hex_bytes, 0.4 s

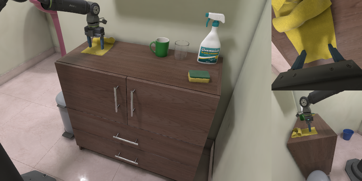R -247 501 1155, 0 100 0, 93 0 -37, 77. Camera 1042, 0 59 81, 100 0 0

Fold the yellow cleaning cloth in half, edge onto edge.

7FC7FF8758008008004D8
